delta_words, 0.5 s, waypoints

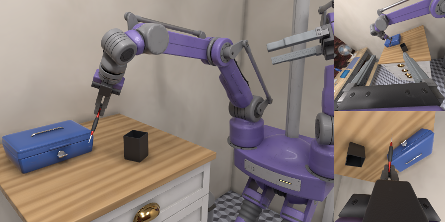R -204 276 856, -35 85 40, -93 -35 -9, 6. L 251 83 695, -90 31 32, 43 43 79, 80. Camera 458, 0 31 95, 100 0 0

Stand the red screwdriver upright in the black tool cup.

R right 65 up 29 away 52 tipaway 25 ccw 21 tipright 1 close 6
